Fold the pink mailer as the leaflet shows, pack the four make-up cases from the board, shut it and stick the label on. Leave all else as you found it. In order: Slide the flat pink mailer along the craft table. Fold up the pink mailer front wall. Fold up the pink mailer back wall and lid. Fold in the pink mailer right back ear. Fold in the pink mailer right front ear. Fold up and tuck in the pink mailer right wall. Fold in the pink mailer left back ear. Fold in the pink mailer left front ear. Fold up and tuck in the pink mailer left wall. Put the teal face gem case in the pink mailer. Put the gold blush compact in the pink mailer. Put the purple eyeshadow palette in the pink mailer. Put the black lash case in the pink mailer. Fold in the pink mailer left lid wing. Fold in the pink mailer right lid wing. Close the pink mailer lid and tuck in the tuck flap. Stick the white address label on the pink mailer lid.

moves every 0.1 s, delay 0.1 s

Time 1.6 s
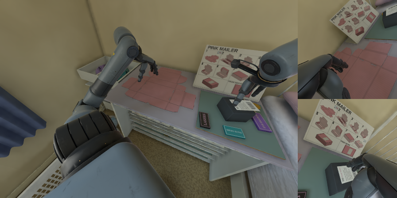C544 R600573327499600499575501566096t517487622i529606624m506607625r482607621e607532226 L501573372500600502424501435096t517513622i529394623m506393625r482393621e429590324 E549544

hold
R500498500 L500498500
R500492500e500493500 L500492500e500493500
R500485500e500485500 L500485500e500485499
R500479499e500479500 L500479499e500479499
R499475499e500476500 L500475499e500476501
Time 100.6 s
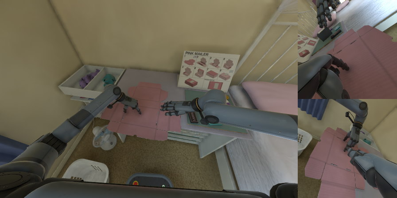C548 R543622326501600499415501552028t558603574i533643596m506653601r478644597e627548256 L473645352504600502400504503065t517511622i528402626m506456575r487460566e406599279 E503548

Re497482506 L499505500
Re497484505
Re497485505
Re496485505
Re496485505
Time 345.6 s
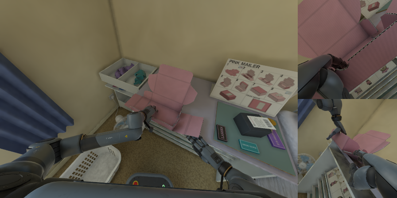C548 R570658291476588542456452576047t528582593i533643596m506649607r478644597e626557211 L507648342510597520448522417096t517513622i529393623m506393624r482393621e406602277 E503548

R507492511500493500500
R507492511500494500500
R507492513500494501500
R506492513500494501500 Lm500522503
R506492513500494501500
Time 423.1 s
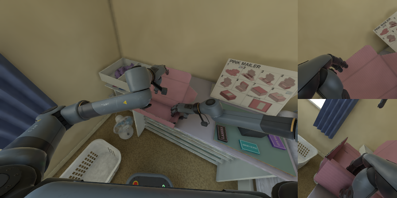C548 R548640338483598509413480545028t517526623i526570625m506571625r485569622e624556263 L517580350520590539457544421096t517513622i529394623m506392624r482393621e415583299 E503548

Rr499494498 L492524471
Rr499495499 L493527473
Rr499495499 L494527473
Rr499495499 L494527473e488511480
Rr499494499 L494527473e488510479
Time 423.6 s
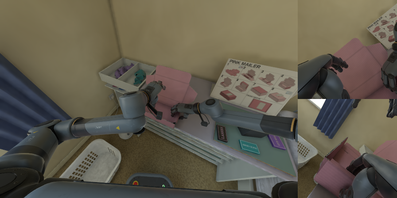C548 R548640338483598509413480545028t517526623i526570625m506571625r485569621e624556263 L513594335520590539457544421096t517513622i529394623m506392624r482393621e408592289 E503548

Rr499494499 L494528473e489511478
Rr499494499 L494528473e489510477
Rr499494498 L494530476
Rr499494498 L496533480
Rr499494498 L497535483
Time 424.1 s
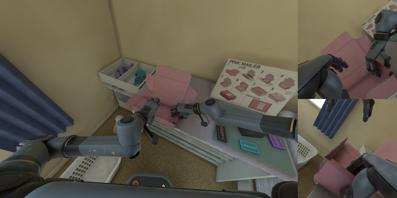C548 R548640338483598509413480545028t517526623i526570625m506570625r485569621e624556263 L509610321519590539457543421096t517513622i529394623m506392624r482393621e402597277 E503548

Ri499477492r499495499 L498535483
Ri499477492r499495499 L498535483e494506481
Ri499477492r499495499 L498534483e495504484
Ri499477492r499494499 L498524488
Rr499494499 L499510495
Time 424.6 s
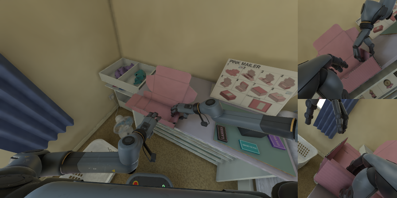C548 R548640338483598509413480545028t517526623i526570625m506570625r485569621e624556263 L508628312519590539457543421096t517513622i529394623m506392624r482393621e398601265 E503548

Rr499494499
Rr499494498
Rr499494498
Rr499494498
Rr499495499
Rr499495499 L500500500
Rr499495499
Rr499494499
Rr499494499
Rr499494499
Rr499494498
Rr499494498
Rr499494498
Rr499495499
Rr499495499
Rr499495499
Rr499494499
Rr499494499
Rr499494499
Rr499494498
Rr499494498
Rr499494498
Rr499495499
Rr499495499
Rr499495499
Rr499495499
Rr499494499
Rr499494499
Rr499494498
Ri499478493r499494498
Rr499494498
Rr499495499
Rr499495499
Rr499495499
Rr499495499
Rr499495499
Rr499495499
Rr499494499
Rr499494499
Rr499494498
Rr499494498
Rr499494498
Rr499495499
Rr499495499
Rr499495499
Ri499478493r499495499
Ri499478493r499495499
Ri499478493r499495499
Ri499478493r499495499
Ri499478493r499494499
Ri499478493r499494499
Ri499478493r499494498
Ri499478493r499494498
Ri499478493r499494498
Ri499478493r499495499
Ri499478493r499495499
Ri499478493r499495499
Ri499478493r499495499
Ri499478493r499495499
Ri499478493r499495499
Ri499478493r499495499
Ri499478493r499495499
Ri499478493r499494499
Ri499478493r499494499
Ri499478493r499494498
Ri499478493r499494498
Ri499478493r499494498
Ri499478493r499495499
Ri499478493r499495499
Ri499478493r499495499
Ri499478493r499495499
Ri499478493r499495499
Ri499478493r499495499
Ri499478493r499495499
Ri499478493r499495499
Ri499478493r499495499
Ri499478493r499494499
Ri499478493r499494499
Ri499478493r499494498
Ri499478493m500491497r499494498
Ri499478493r499494498
Ri499478493r498495499
Ri499478493r498495499
Ri499478493r498495499
Ri499478493r498495499
Ri499478493r498495499
Rt503527491i499483495m500493498r499496499 L501499501t500490502i499508502m500504501r500503500
R500498501t501509498i500494499m500498499r500499500 L507497503502500499500t500485502i499514502m500510501r501509500
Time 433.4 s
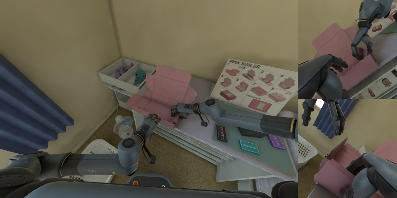C548 R548640338483598509413480545027t517526623i526570625m506570625r485569621e624556263 L508629312519590539457543421096t517513622i529394623m506392624r482393621e398602264 E503548

R501497501500500501500t500499500i500501500m500501500r500501500 L514494506504500498500t500483501i498516501m500513500r501512500
R501497501t500499500i500501500m500501500 L518493507505500498500t500487500i499512500m500511500r501512500
R501497501501500501500t500499500i500501500m500502500r500502500 L518492507505500497500t500488500i499511500m500511500r501512500
R500497501501500501500i500502500m500502500r500502500 L517493507505500497500t500486500i499512500m500512500r501512500
R498497501t500496500i500505500m500505500r499506500 L517492507505500497500t500485500i499512500m500512500r501512500
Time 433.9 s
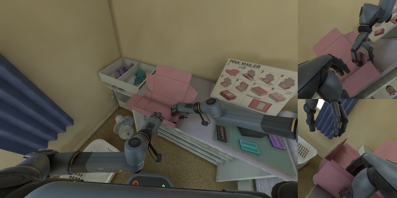C548 R548639339481598510413479544034t517522623i526572625m506573625r485571621e624556262 L515626315522587544459549424064t517491623i527414625m506408625r483409621e404606266 E503548

R498497501501500501500t500492500i501508500m500507500r499507500 L517492507505500498500i499512500m500512500r501512500e515506510
R498497501501500502500t500493500i501507499m500507499 L517493507505500498500t500498500i500505500m500512500r501512500e515505511
R499498501m500505499 L518496506503500498500t500499500i500504500m500507500r500505500
R498498500500500501500t500499500 L519499505502500499500t500499500m500505500r500505500
R498497500t500501500i500499500m500500501 L519503504501500499500t500502500i500501500m500501500r500503500
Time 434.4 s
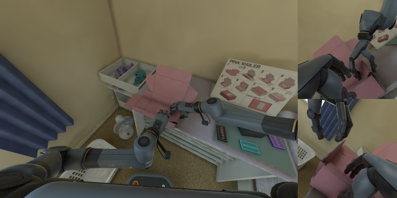C548 R547637339479597511413476544051t517514623i527581624m506581624r485578621e624556262 L525622319526582551461557428034t517479624i526429625m506427625r485427621e413609271 E503548

R498498501501500501500i500498500m500498500 L519505503t500492498i500506499m500504499
R498498501501500502500i500497500m500496500 L519505503t500499500i500501500m500502500
R498498501t501508500i500497500m500499500r500498500 L518505503t500493499i500504499m500503499
Ri500497500 L512504502t500502501i500498500m500500501
Rt501509499i500497500r500497500
